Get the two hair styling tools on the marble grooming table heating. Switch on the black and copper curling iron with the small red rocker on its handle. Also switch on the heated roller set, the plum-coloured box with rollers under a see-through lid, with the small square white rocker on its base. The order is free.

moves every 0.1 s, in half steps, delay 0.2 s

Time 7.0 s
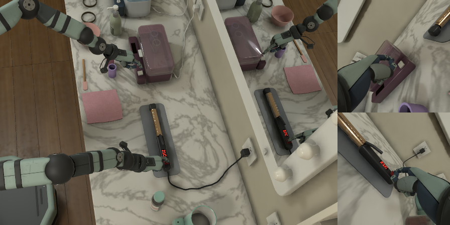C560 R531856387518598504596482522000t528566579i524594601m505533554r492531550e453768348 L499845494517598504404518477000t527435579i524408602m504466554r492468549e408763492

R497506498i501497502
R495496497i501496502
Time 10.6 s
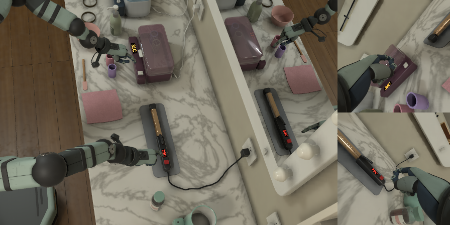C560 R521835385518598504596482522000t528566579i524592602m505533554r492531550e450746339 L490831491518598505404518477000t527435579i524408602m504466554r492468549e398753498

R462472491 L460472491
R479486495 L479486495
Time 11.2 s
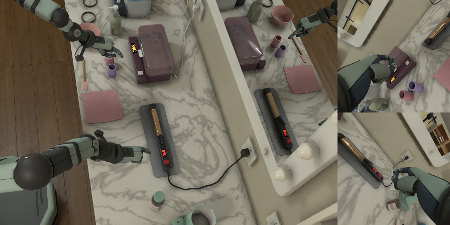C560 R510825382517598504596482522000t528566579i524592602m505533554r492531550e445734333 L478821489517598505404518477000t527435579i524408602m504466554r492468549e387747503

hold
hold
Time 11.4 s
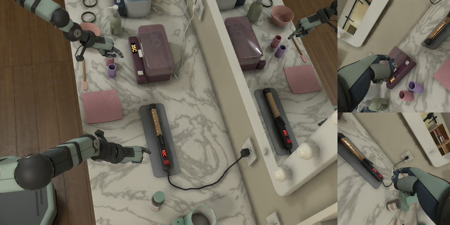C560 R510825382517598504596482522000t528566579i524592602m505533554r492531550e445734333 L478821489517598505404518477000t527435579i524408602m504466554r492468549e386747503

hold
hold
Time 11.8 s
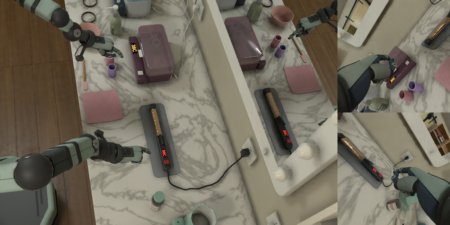C560 R510825382517598504596482522000t528566579i524592602m505533554r492531550e445734333 L478821489517598504404518477000t527435579i524408602m504466554r492468549e386747503

hold
hold
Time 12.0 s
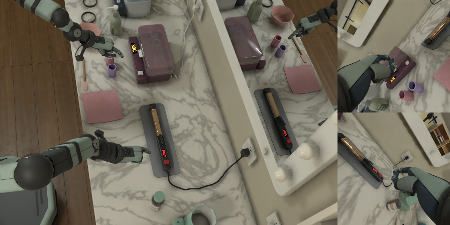C560 R510825382517598504596482522000t528566579i524592602m505533554r492531550e445734333 L478821489517598504404518477000t527435579i524408602m504466554r492468549e386747503

hold
hold
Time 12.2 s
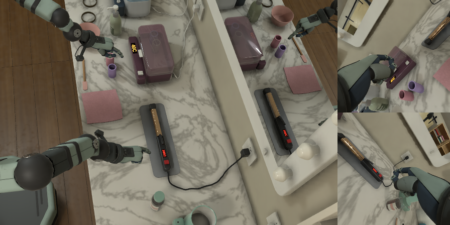C560 R510825382517598504596482522000t528566579i524592602m505533554r492531550e445734333 L478821489517598504404518477000t527435579i524408602m504466554r492468549e386747503

hold
hold
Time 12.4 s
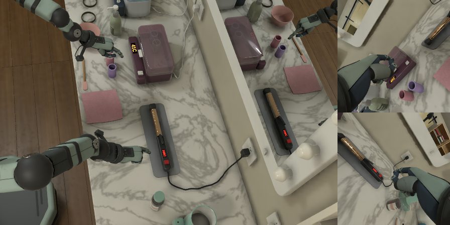C560 R510825382517598504596482522000t528566579i524592602m505533554r492531550e445734333 L478821489517598504404518477000t527435579i524408602m504466554r492468549e386747503

hold
hold
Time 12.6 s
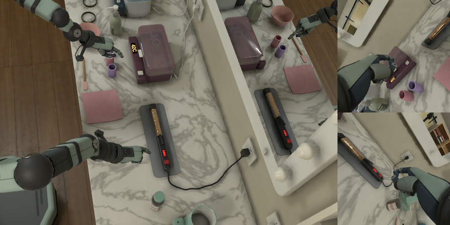C560 R510825382517598504596482522000t528566579i524592602m505533554r492531550e445734333 L478821489517598504404518477000t527435579i524408602m504466554r492468549e386747503

done
